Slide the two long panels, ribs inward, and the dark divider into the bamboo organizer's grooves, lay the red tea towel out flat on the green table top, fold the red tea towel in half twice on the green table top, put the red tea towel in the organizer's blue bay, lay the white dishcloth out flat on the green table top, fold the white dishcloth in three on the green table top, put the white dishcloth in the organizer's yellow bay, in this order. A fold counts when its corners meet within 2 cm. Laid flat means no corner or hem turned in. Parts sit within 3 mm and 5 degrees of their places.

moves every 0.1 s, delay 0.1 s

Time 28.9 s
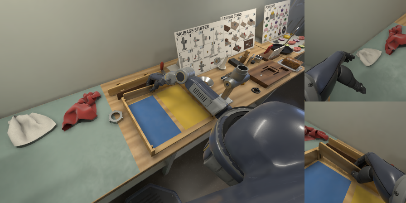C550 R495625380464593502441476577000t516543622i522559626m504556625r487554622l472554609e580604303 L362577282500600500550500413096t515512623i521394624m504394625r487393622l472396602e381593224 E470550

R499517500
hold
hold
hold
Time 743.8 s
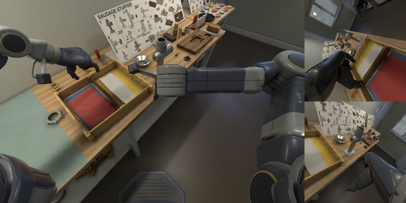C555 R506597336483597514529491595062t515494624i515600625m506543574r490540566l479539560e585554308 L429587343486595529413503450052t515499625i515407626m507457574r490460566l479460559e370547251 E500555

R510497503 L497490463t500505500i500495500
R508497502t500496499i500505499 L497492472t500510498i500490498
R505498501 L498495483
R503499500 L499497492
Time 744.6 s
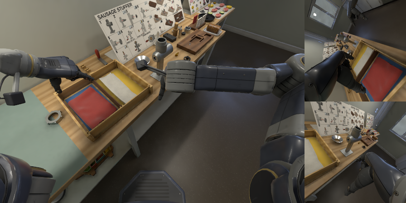C555 R510596338483597514529491595071t515488623i515604624m506543574r490540566l479539560e588554306 L427583328487595528413502451071t515512623i515395624m507457574r490460566l479460559e370547239 E500555

hold
hold
hold
hold
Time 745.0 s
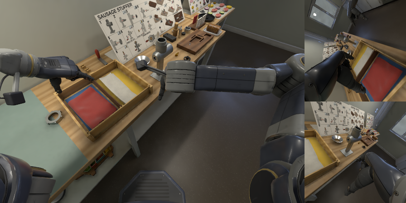C555 R510596338483597514529491595071t515488623i515604624m506543574r490540566l479539560e588554306 L427583328487595528413502451071t515512623i515395624m507457574r490460566l479460559e370547239 E500555

hold
hold
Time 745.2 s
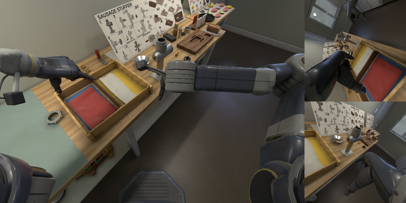C555 R510596338483597514529491595071t515488623i515604624m506543574r490540566l479539560e588554306 L427583328487595528413502451071t515512623i515395624m507457574r490460566l479460559e370547239 E500555

hold
hold
hold
hold
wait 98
done
